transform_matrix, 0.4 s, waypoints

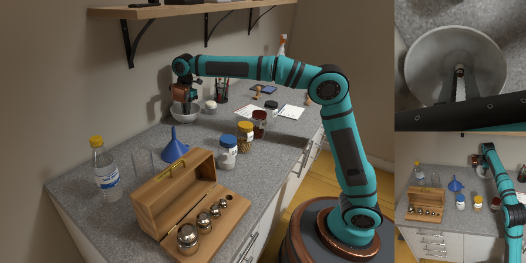R 849 235 52, 0 0 -100, -100 0 0, 15. Camera 212 925 530, 54 -65 -53, -78 -63 -1
matrix: -0.003 -1.000 0.001 0.849 -1.000 0.003 -0.001 0.235 0.001 -0.001 -1.000 0.052; gripper: 0.015

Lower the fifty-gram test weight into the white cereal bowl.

matrix: -0.003 -1.000 0.000 0.848 -1.000 0.003 -0.002 0.234 0.002 0.000 -1.000 0.037; gripper: 0.030
